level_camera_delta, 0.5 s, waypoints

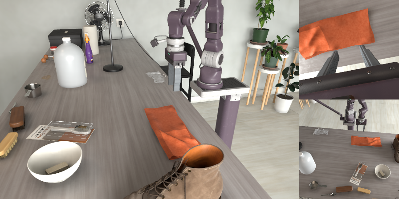R 97 356 857, 0 100 -2, -22 2 98, 58. Camera 510, 0 44 90, 100 0 0

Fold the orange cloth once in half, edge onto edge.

R506585582499501500469
